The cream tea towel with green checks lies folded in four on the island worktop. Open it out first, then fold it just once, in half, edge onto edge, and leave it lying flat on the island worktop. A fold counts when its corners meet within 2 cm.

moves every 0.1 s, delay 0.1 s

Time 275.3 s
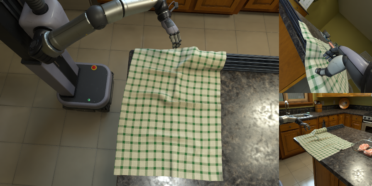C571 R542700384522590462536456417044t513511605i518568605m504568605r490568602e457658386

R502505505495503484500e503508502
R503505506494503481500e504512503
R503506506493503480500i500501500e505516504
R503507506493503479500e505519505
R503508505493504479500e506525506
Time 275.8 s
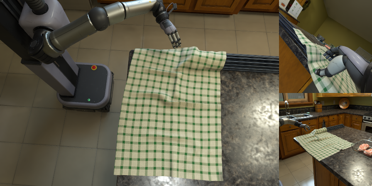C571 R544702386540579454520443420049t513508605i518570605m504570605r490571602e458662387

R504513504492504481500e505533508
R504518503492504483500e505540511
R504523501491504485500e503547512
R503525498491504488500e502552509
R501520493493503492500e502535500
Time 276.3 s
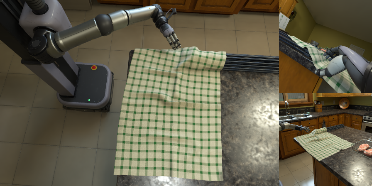C571 R547709387555561443500432427050t513508604i518571605m504570605r490571602e460675391

R499512486e504512490
R499504482
R498500480500500499500
R498499483
R498498487
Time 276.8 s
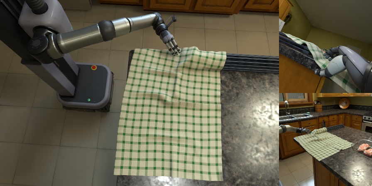C571 R547713381557555439495429430050t513508604i518571605m504570605r490571602e462682388

R498498492
hold
hold
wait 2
R500497498
R501495496
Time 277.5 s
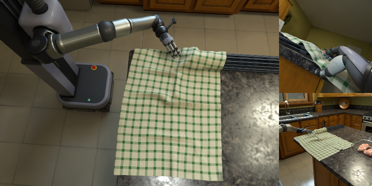C571 R547713378557556440495429430050t513508604i518571605m504570605r490571602e463678384

R501491495
R501489496t500501500r500498500
R500488497t500508500i500496500m500498500r500494500
R499489498t500504500m500496500r500497500
R499490498501500500500t500508500i500496500m500497500r500496500
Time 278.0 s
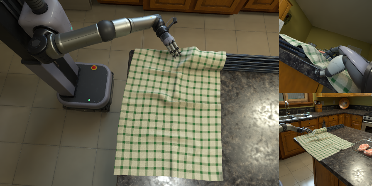C571 R547710376557556440495429430049t513509605i518570605m504570605r490569602e463676383

R499491497502500499500t500508500i500497500r500497500
R499493497504500499500t500509499i500497500m500498499r500496500
R499494497505500499500t500509499
R499496498506500500500t499509499i500498500m500498500r500497500
R499497498506500500500i500498500m500498500
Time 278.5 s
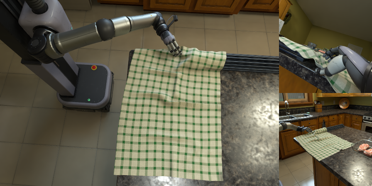C571 R547707376558558442495432427042t514511605i518565605m504566605r490563602e463672382

R499498500506500500500t500507499i500496499m500496500r500497500
R499499502506500499500t500507499i500495499m500496500r500496500
R499500503506500499500t500502500i500496500m500494500r500495500
R499500503506500499500t499505501i500493501m500489501r500494500
R499500502506500500500t499500501i500491501m500490500r500494500
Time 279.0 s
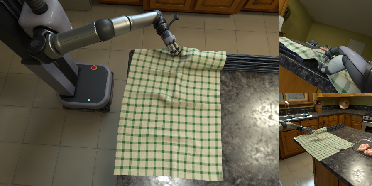C571 R547707376558562447494439421025t513523603i518560605m504561605r490558602e463670380

R499500503506500500500t500505501i500493500r500494500
R499501503506500500500t500503500i500494499m500494499r500494500
R500501503506500499500t500504500i500494500m500495500r500494500
R500501503506500499500t500505500r500494500
R500501503505500499500i500496500m500496500r500494500
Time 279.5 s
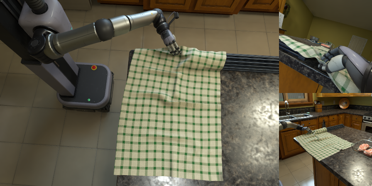C571 R547707377558566453494446416010t513527605i518550605m504549605r490550603e463669379

R499500502504500500500t500505500i500494500m500495500r500494500
Rt500505500i500494500m500495500r500494499
Rt500505500i500494499m500495500r500494499
Rt500505500i500494498m500495500
Rt500507499m500494499
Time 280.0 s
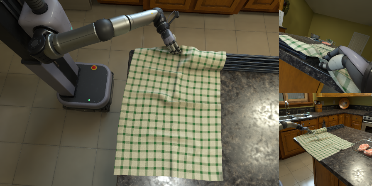C571 R547708378558568456494450414000t513532605i518544606m504544606r490541602e463668379

Rt501513495i499493497m500495497
Rt503529486i498484492m500490494
Rt506542474i496475487m501486491
Rt507543471i497474485m502485491
hold
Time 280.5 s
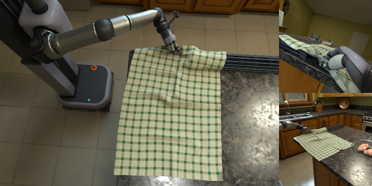C571 R547708378558568456494450414000t512533605i517542605m501543606r490539602e463668378

hold
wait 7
R498494497
R498487492
R496475484501500499500e497480481
R495465477502500499500
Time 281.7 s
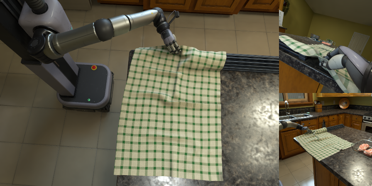C571 R547706377558568456494450414000t513533605i518541605m503544607r490539602e462667378

R494456471503500499500
R493452468503500500500
R492451465503501500500
R492451463504501500500e484469467
R492451462504500500500e482472466
